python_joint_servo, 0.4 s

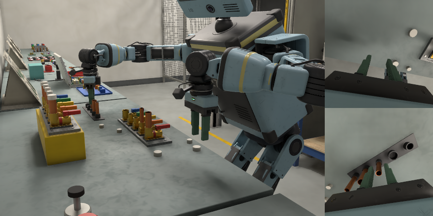R joints 114 54 -85 80 -93 92 -134, 576 -391 60, 0 0 -100, -32 -95 0, 30. L joints 110 69 -76 126 -88 97 57, 406 316 90, 0 0 -100, 2 -100 0, 44. Torso joints 390. Base. Camera 877 1118 408, -39 -89 -25, -91 40 -1
right.servo_j([1.995, 0.937, -1.477, 1.405, -1.615, 1.601, -2.347])
right.gripper.move(0.030)
left.servo_j([1.926, 1.211, -1.321, 2.197, -1.538, 1.693, 0.999])
left.gripper.move(0.044)
torso.move(0.390)
base.move(0.000, 0.000, 0.000)

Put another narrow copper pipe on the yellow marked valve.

right.gripper.move(0.020)
